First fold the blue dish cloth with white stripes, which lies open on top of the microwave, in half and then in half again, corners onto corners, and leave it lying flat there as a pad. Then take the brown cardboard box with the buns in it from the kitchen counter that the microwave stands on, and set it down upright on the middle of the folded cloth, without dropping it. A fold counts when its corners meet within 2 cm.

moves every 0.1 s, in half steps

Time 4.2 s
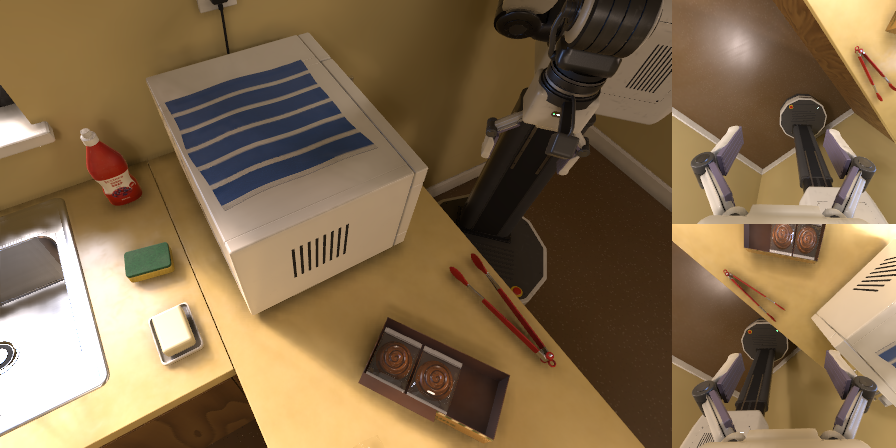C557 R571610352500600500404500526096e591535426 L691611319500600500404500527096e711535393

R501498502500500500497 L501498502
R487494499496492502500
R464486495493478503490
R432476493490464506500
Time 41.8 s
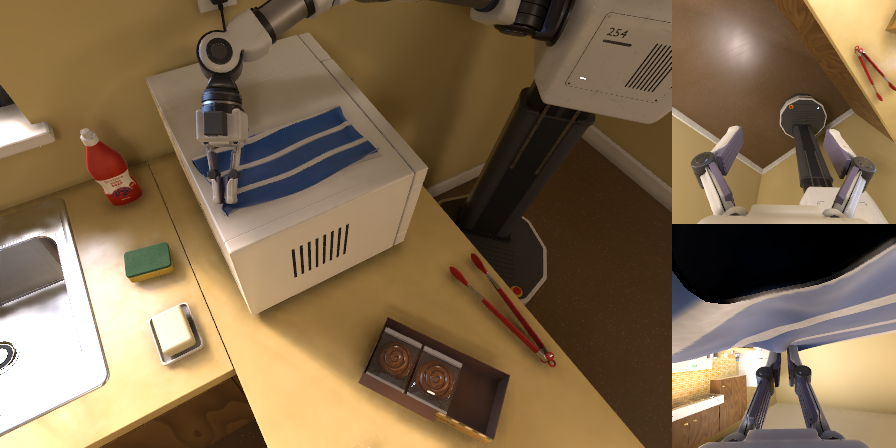C557 R459636352504561421600492498008e519588440 L691611319500600500404500527096e711535392

R516504502501500497495
R514506503
R510504503
R510502503
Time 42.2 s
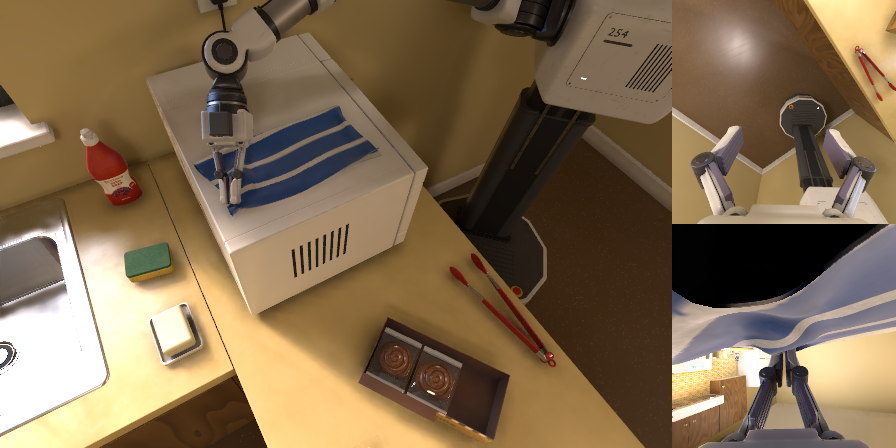C557 R460636352504561421600491498003e519586442 L691611319500600500404500527096e711535393

R507492501
R510474503
R512458502
R512454502
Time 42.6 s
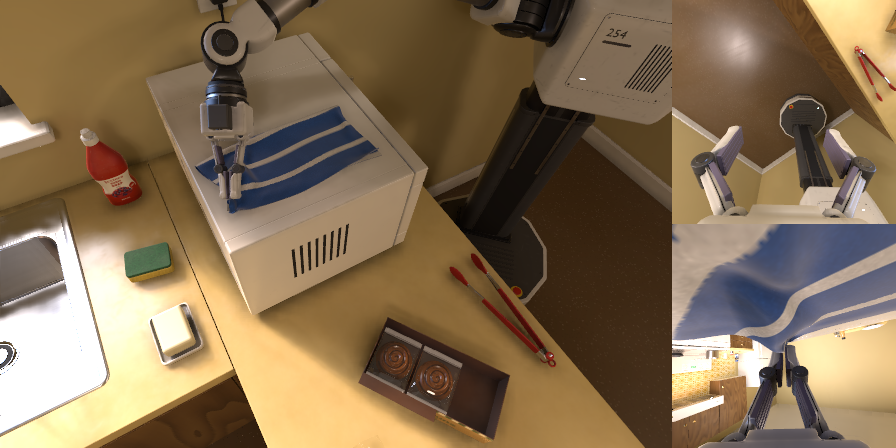C557 R461631351505562421600491499003e520583443 L691611319500600500404500527096e711535393

R508466503
R506482504
hold
hold
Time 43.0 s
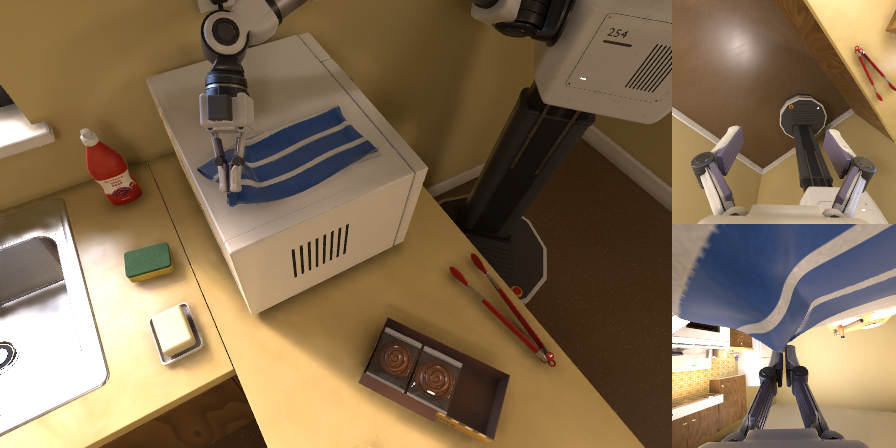C557 R462628352504562421600491499003e521582444 L691611319500600500404500527096e711535393

hold
hold
R510476509499490503500
R513452516500480504500
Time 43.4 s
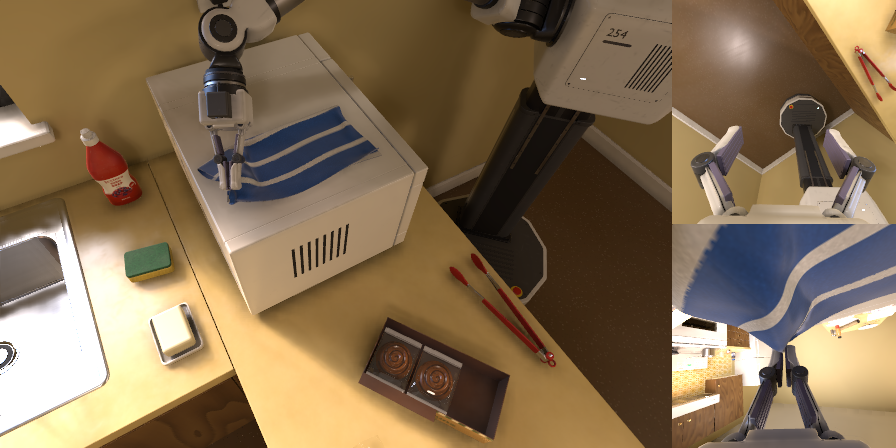C557 R462626352507561421600492503003e521582444 L691611319500600500404500527096e711535393

R518430523499472507500
R524418527497466510500
R531412535496464512500
R537416543495466515500
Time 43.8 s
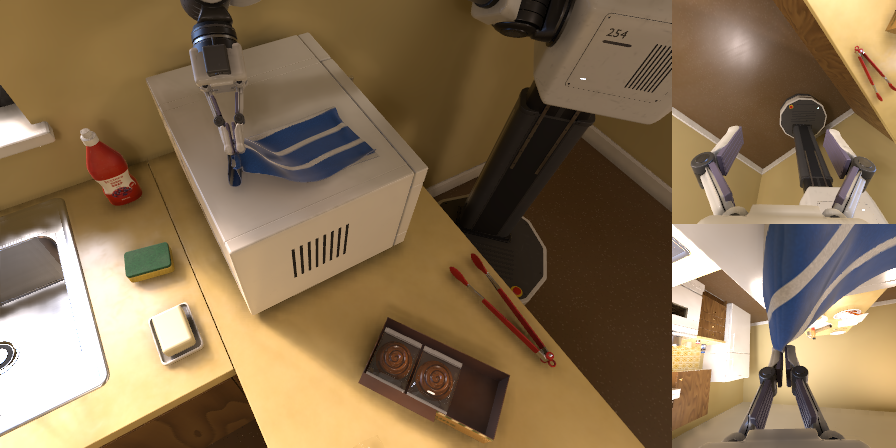C557 R466610358520561423597500525003e522580443 L691611319500600500404500527096e711535393

R546432555499468507500
R554450562504472498500
R551468555507478495500
R538480541505484496500
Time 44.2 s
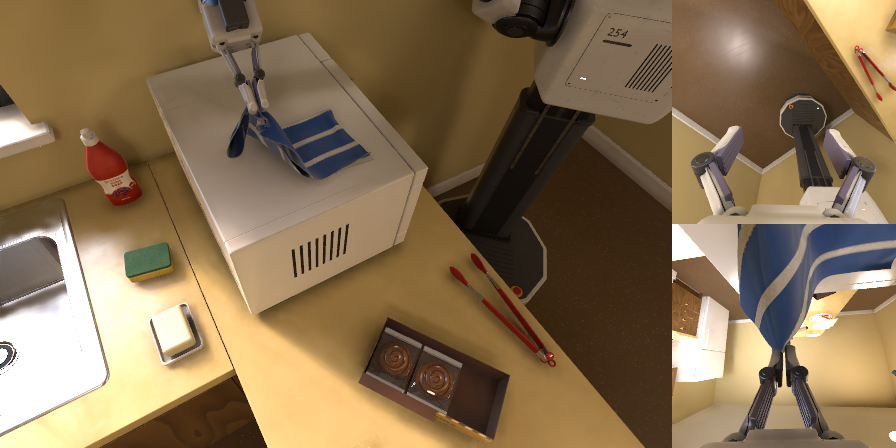C557 R475600369532562429591500541002e522574451 L691611319500600500404500527096e711535393

R522490523503490497500
hold
hold
hold
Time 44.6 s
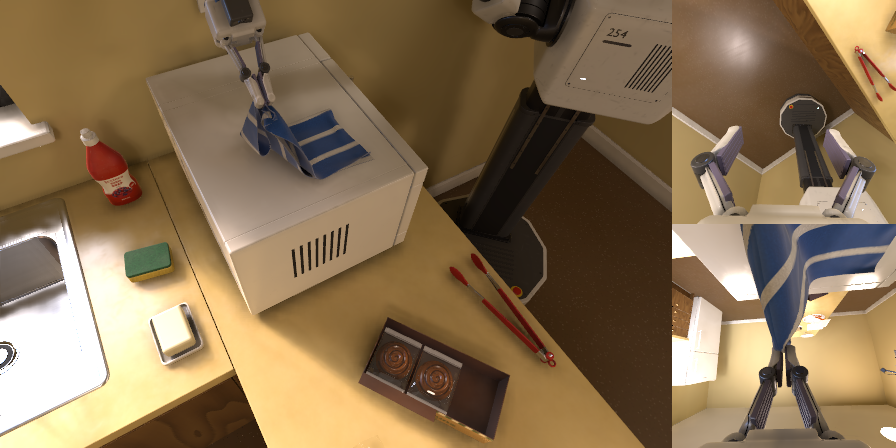C557 R476600370535562430590498544002e522573453 L691611318500600501404500527096e711535392

hold
hold
hold
hold
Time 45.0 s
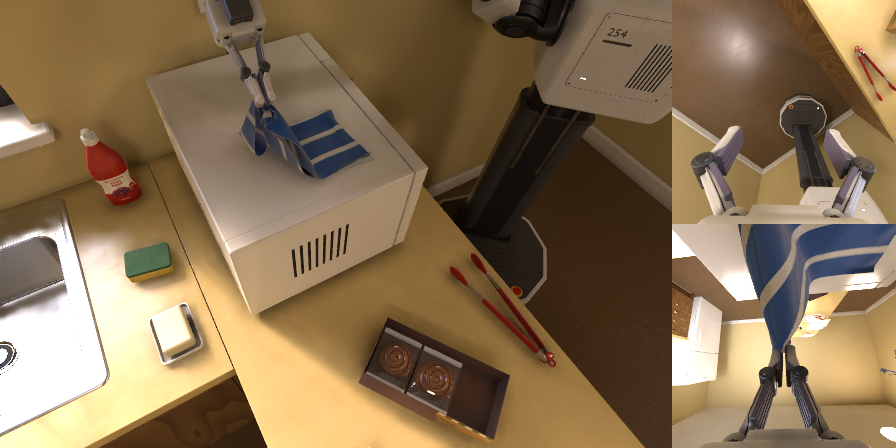C557 R476600370535562430590499544002e522573453 L691611319500600500404500527096e711535393

hold
hold
hold
hold
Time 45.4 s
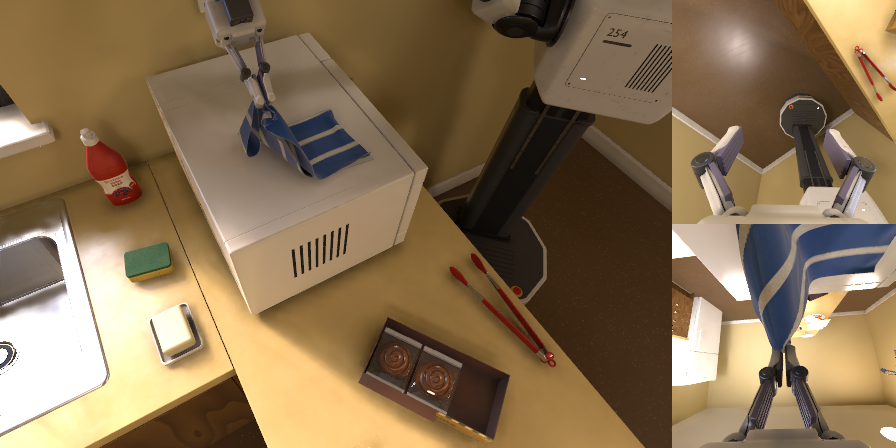C557 R476600370535562430590499544002e522573453 L691611319500600500404500527096e711535393

hold
R529500508501482502500
R555502512500464504500
R571508516500452506500
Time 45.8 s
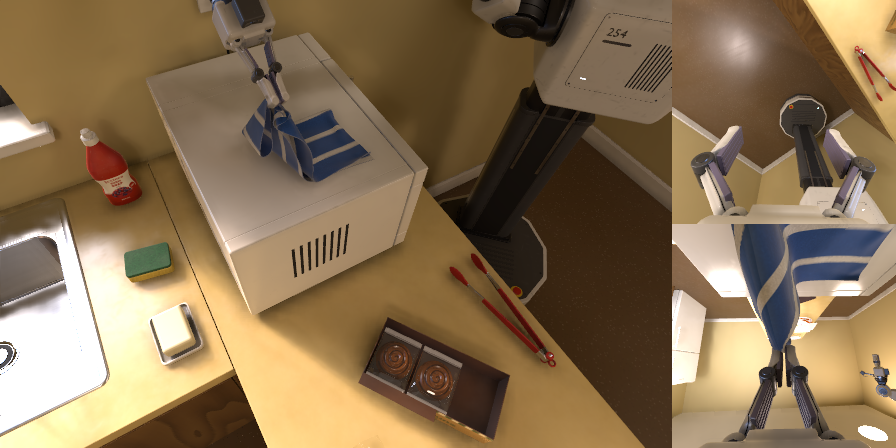C557 R482600371544563436582501558002e523573452 L691611319500600500404500527096e711535393

R580516521499448507500
R583530522499446507500
R583542522500448506500
R578556522500450506500
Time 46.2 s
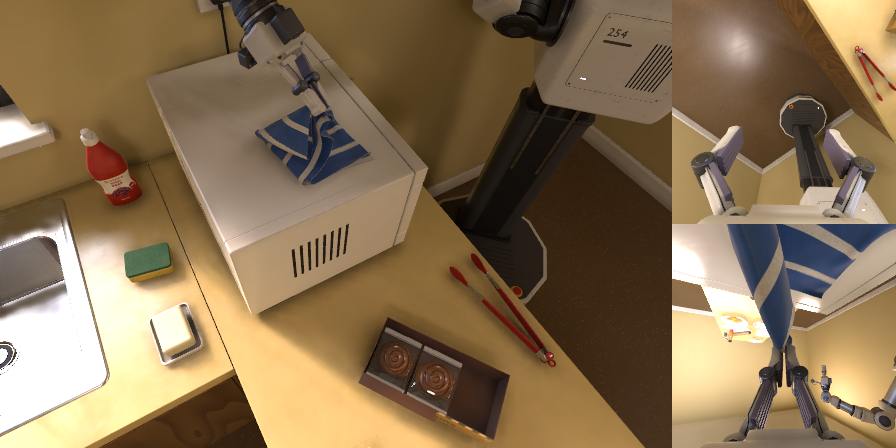C557 R498608375560566455556505583002e524571453 L691611319500600500404500527096e711535393

R576566521500452506500
R568572520500458506500
R561572518500466504500
R550568516501478502500
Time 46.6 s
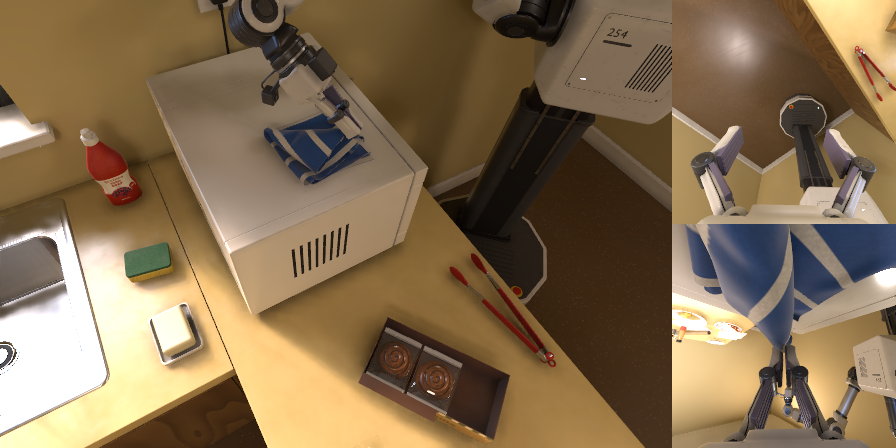C557 R511623378568568473531507595002e523571454 L691611319500600500404500527096e711535393

R536556514501490502500
R526546511
R521538509
R513522505
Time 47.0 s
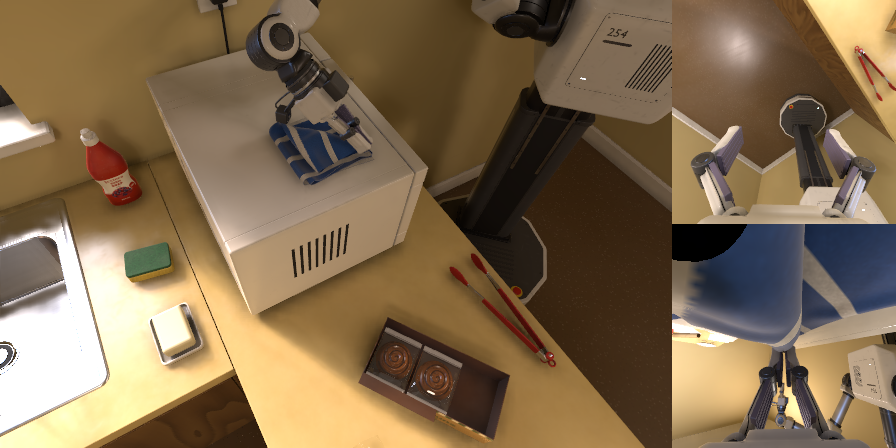C557 R515633380569568475529506595002e521573457 L691611319500600500404500527096e711535393

hold
R504498500
hold
hold
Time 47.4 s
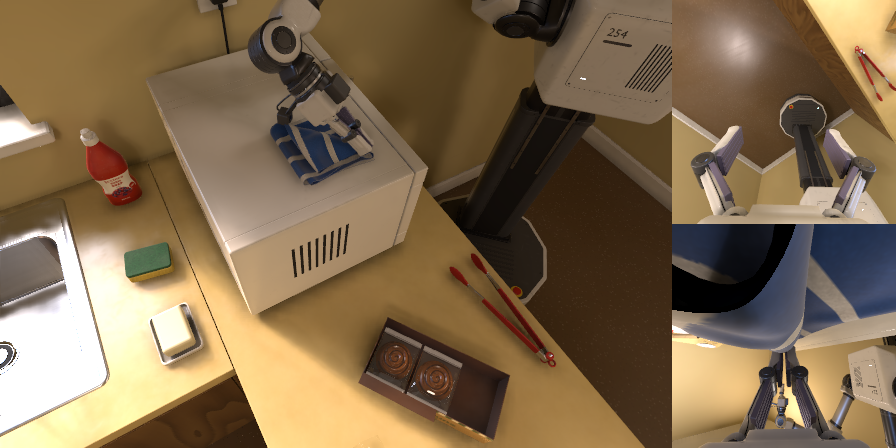C557 R516633380568569475529506595002e521573457 L691611319500600500404500527096e711535393

hold
R502498504
hold
R502498504
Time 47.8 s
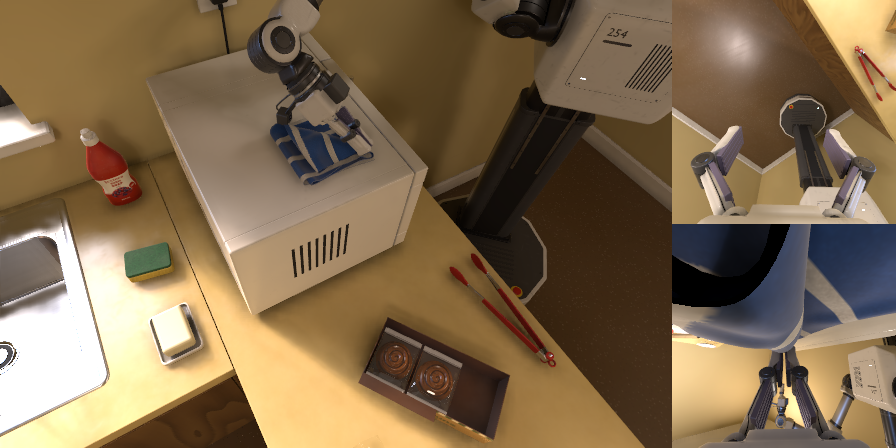C557 R515633380568568474529506595002e521574457 L691611319500600500404500527096e711535393

hold
hold
hold
R508500503
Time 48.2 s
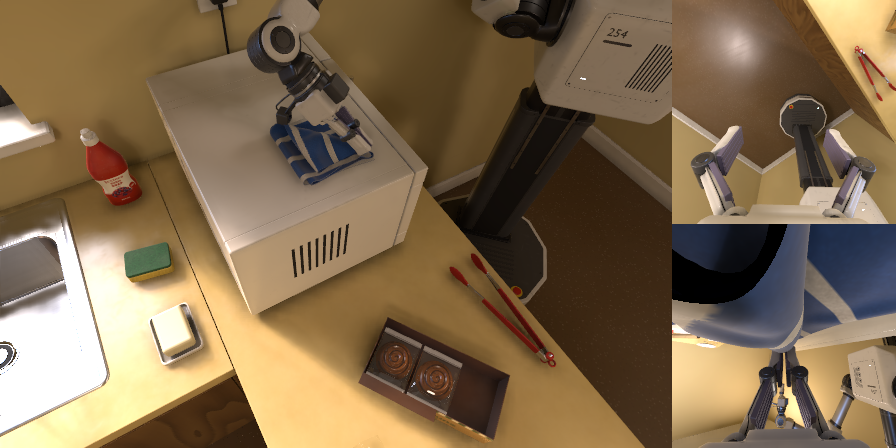C557 R515633380568568474529506595002e521574457 L691611319500600500404500527096e711535393

R510500504500498500512
R510498504
R506492504500500500518
R500486504
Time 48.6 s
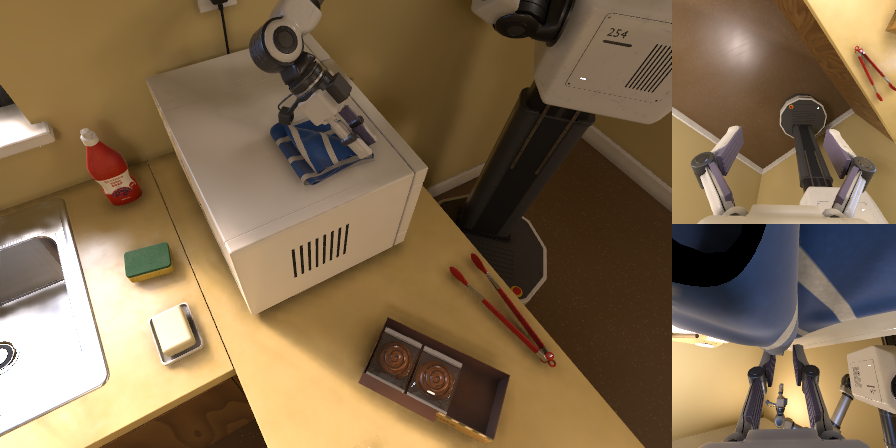C557 R516633380568568475529506596023e521573458 L691611319500600500404500527096e711535393

R496482506500500500506
R491472506
R488462507500500500505
R489456509
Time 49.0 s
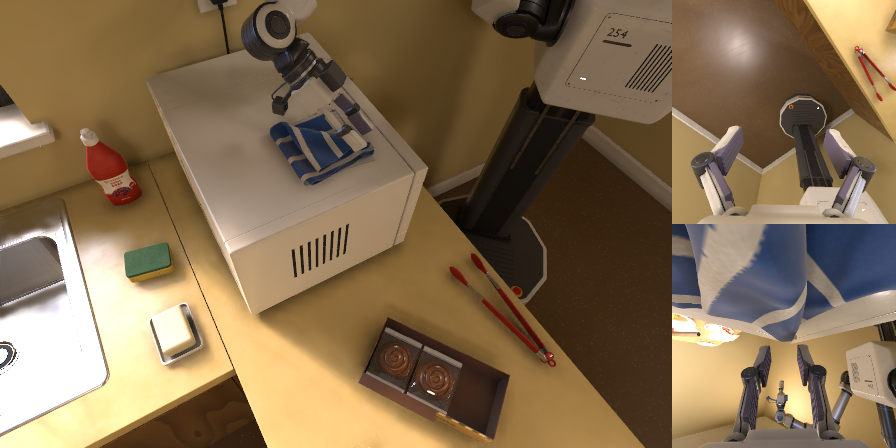C557 R513627381568568475529506596034e522572458 L691611319500600500404500527096e711535393

R490456506501500502500
R481470495504500509500
R470490480509502518500
R454502462516504528500
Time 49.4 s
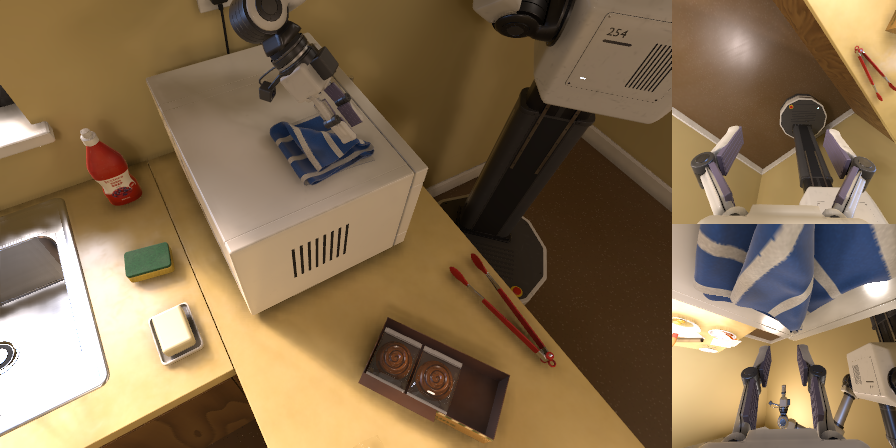C557 R508622379562575477529505595034e524570453 L691611319500600500404500527096e711535393

R445508451520504537500
R450512447520502539500
R463518452516500534500
R480526472509500522500
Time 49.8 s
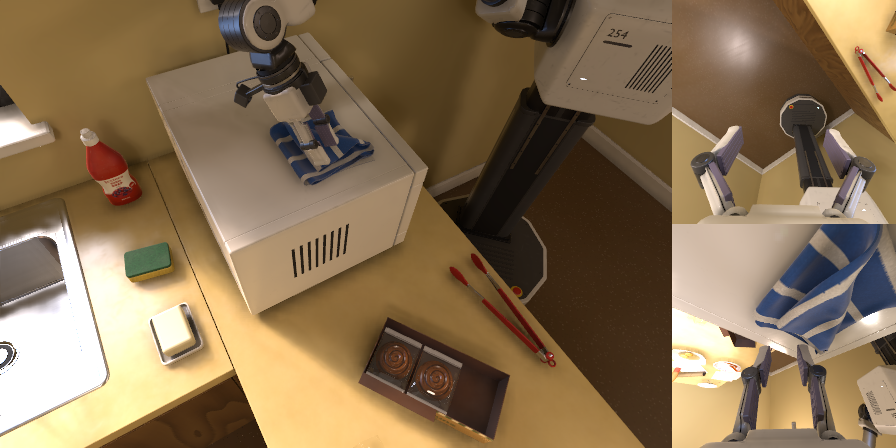C557 R498626368542590487529500596034e530571434 L691611318500600500404500527096e711535393

R494528491
R502518504
R502506506
hold
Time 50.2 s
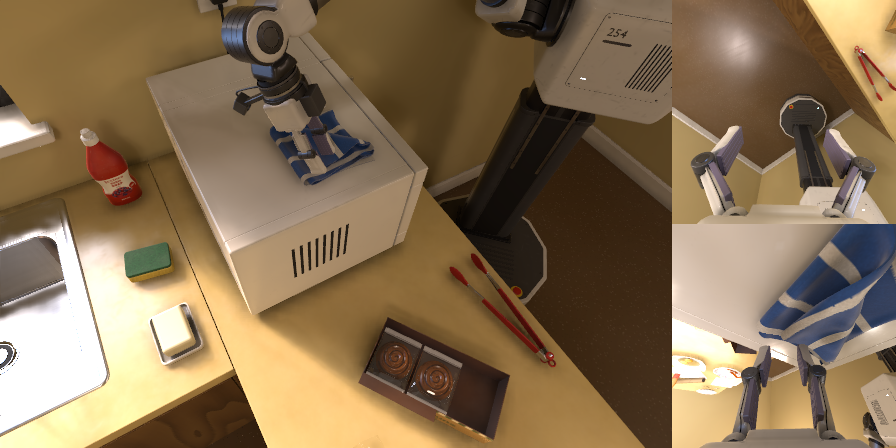C557 R497629368541591487530500595034e530573432 L691611319500600500404500527096e711535393

R504498500
hold
hold
R507512508
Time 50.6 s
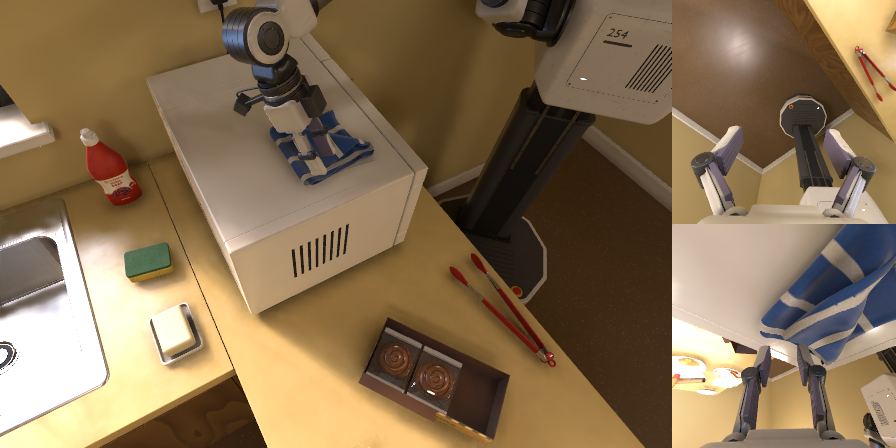C557 R497629368540591487530500595034e530573432 L691611319500600500404500527096e711535393

R511526511
R510528509
R507518506500500500490
R507508506
